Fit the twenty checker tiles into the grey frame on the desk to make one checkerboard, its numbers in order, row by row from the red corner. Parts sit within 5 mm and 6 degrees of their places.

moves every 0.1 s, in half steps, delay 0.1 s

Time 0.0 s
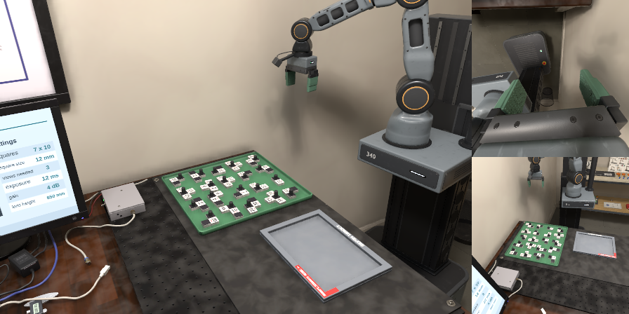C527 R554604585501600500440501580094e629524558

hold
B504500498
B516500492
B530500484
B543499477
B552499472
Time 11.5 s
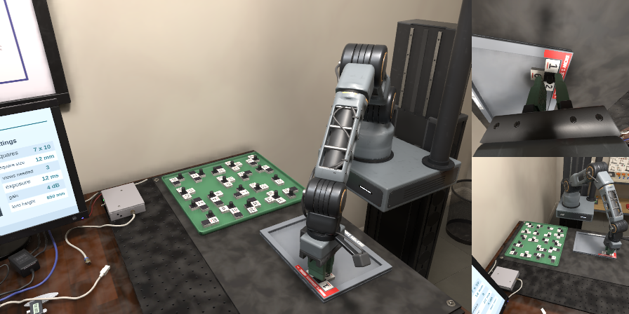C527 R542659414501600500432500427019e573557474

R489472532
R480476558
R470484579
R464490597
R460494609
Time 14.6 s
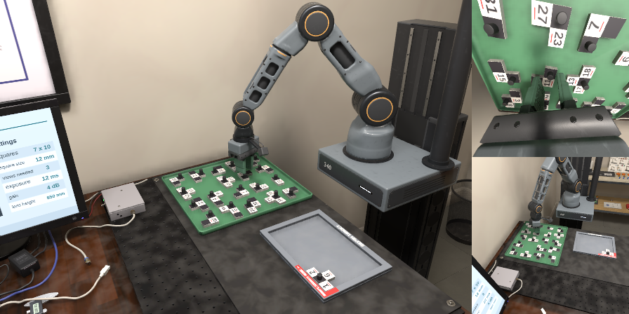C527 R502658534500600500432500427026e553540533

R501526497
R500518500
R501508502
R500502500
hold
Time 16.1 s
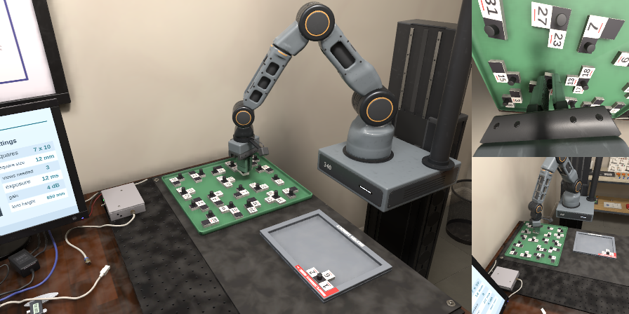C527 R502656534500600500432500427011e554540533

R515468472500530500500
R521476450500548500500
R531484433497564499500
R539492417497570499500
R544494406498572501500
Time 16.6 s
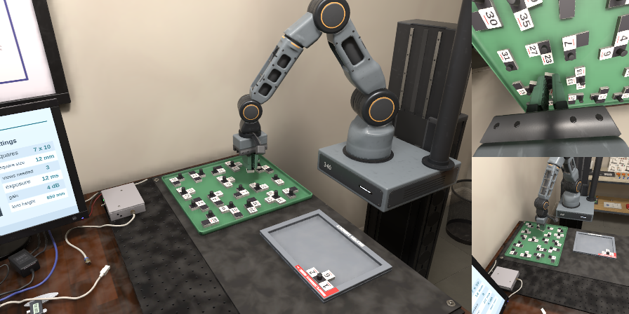C527 R508649522500600500408500461011e562534528

R546498401498574501500
R546500401497574499500
R546500401497572497500
R546500401497572499500
R546500401497572499500
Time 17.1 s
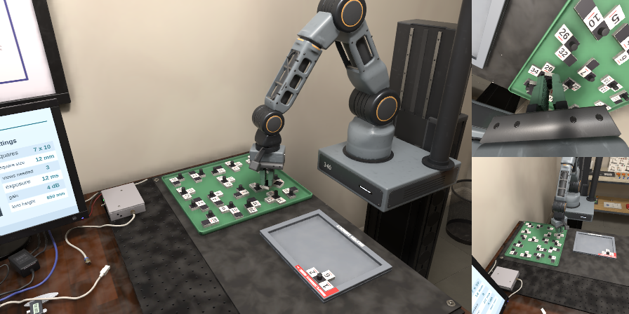C527 R519649494500600500404500529011e568532517

R546500401497572499500
R546500401499572498500
R546502401499572498500
R546502401497572499500
R546500401497572499500
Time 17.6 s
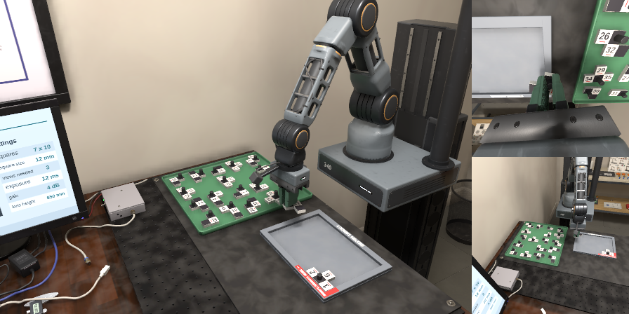C527 R532649467500600501445499583011e572534505

R546500401497572499500
R545500399497572499500
R545500399497572499500
R546500401499572498500
R542504407499572498500
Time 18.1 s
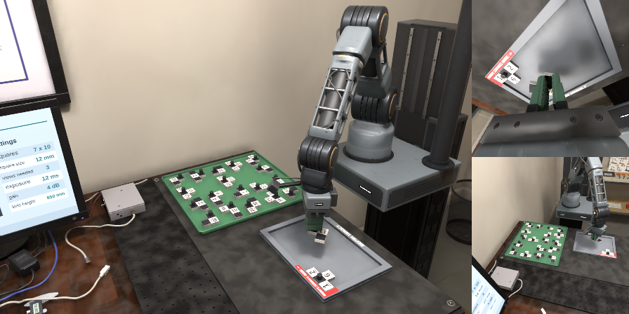C527 R544649440500600501510499599011e576539493

R539508415497572499500
R531512433498564501500
R523516452498552501500
R513520469497534499500
R505524485499516498500
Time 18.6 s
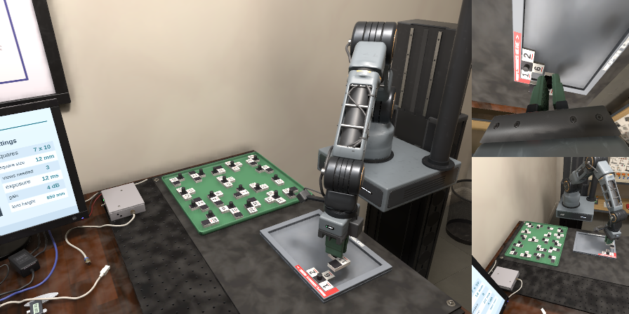C527 R552652421500600500563500578011e579546481

R500532496
R500538500
R500528500
R500514500
hold
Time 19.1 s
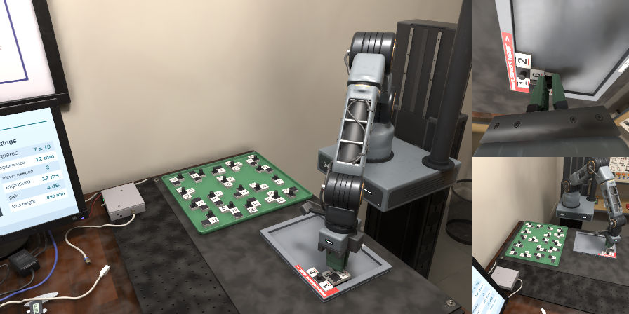C527 R552660420500600500566500575011e578551477

hold
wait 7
R500504500501502497500
R500510500
R499514498500500500500
R497512499500500500515
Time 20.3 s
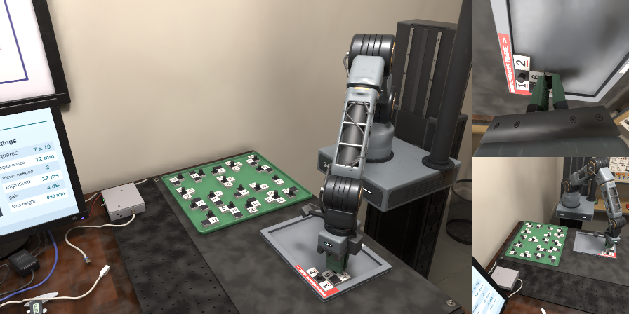C527 R552661420501600501566498575011e577552476

R499506498500500500508
hold
hold
hold
hold
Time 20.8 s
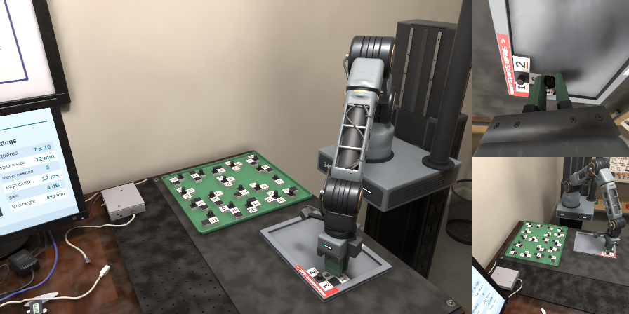C527 R552663420501600501566499575019e577553475

hold
hold
R498486501
R498472501
R501470502
R500476504500500500507
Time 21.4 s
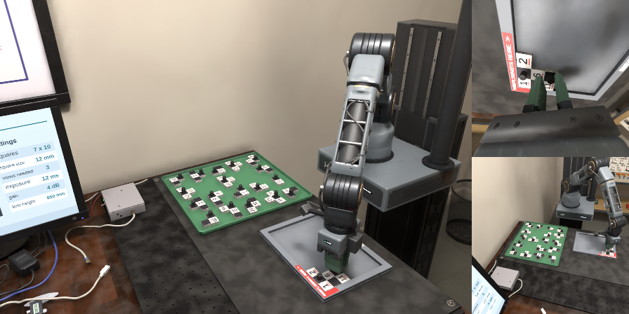C527 R552659420501600501566499575019e577552476

R495474515
R491472532
R484476556
R476484579
R469490599
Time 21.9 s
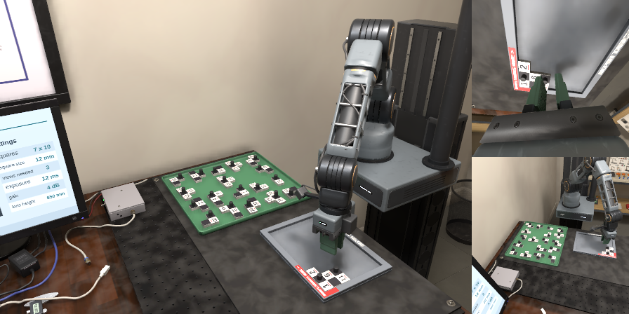C527 R549652432501600500566499575019e578543486

R466494611501500502500
R465498616
R465500614
R465500614500502500500
R465500616
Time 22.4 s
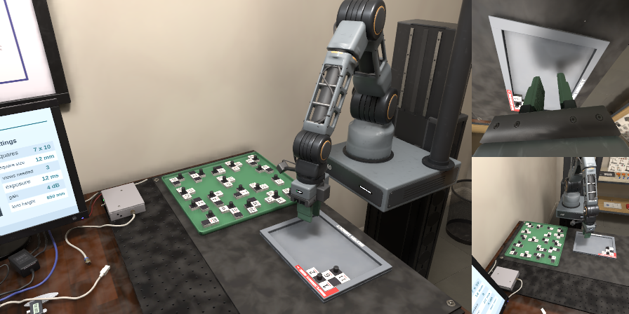C527 R541651460501600500566500575026e576535499

R466500618
R465500616503500501500
R463500617
R463500617
R463500617503502501500
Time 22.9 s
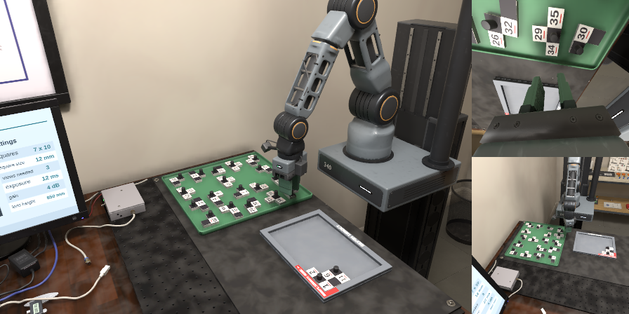C527 R532651495501600500567500574026e573530517

R463500617
R464500618
R463500617
R463500617
R463500617
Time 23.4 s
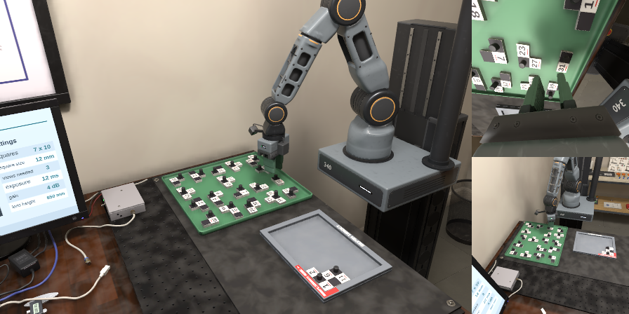C527 R524651524501600499567500574026e571529527

R463500617503502501500
R463500617
R466504611
R468508602
R475512582
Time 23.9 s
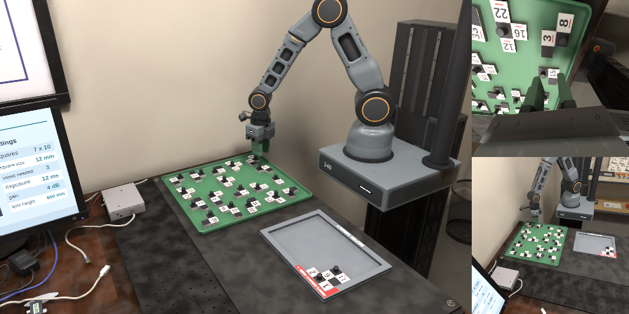C527 R516651555500600500568500573026e565532541

R481516560
R487520536
R492522516
R496516506
R499508503
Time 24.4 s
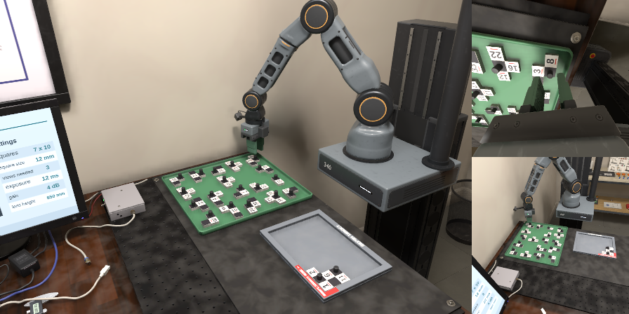C527 R513656567500600500568500573026e560537548

R500504500
hold
hold
hold
R499514498
R497528499500500500474
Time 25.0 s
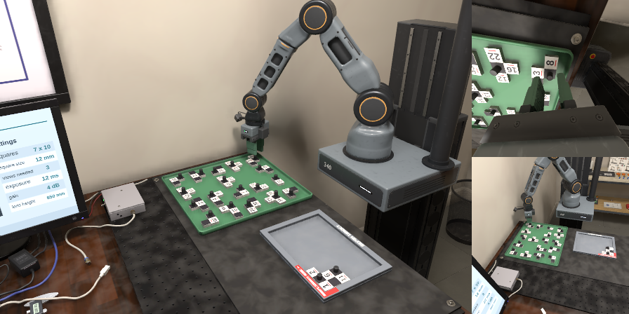C527 R512657567500600500568500573026e559538548

R497528499
R500520500
R500510500
hold
hold
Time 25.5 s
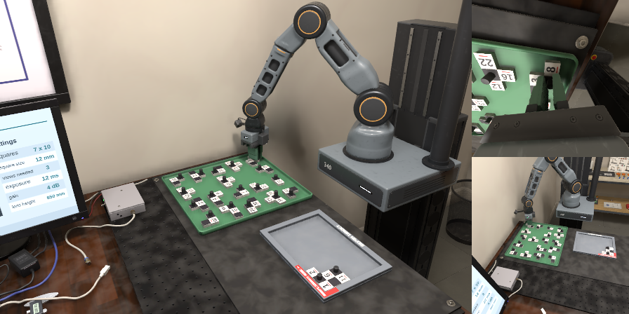C527 R512663566500600500568500573012e555541550

hold
R500486500
R500472500
R502460499
R501454497
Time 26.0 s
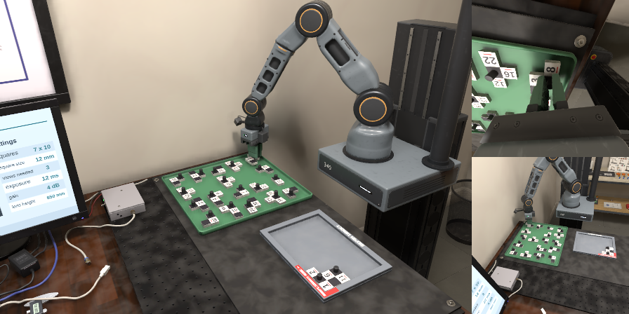C527 R512660566500600500568500573011e557539549

R503458486
R506468467
R513476443500502500500
R518484421
R523490402
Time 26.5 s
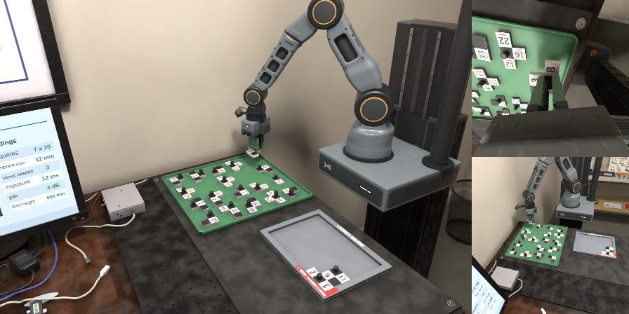C527 R514650559500600501569500573011e564533543

R524494389498500501500
R527498385498502501500
R527500385
R526502384
R525500382
